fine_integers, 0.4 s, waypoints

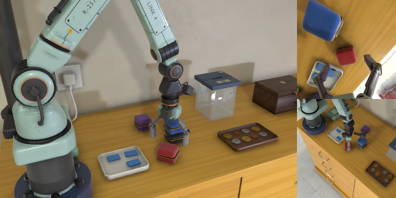R 306 27 63, -1 0 -100, 69 -72 0, 80. Camera 15 -560 497, 33 84 -43, 93 -38 -1
30576,2654,6253,-29105,-11745,68,8008

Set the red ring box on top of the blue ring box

30349,2604,2067,-29116,-11718,67,8006
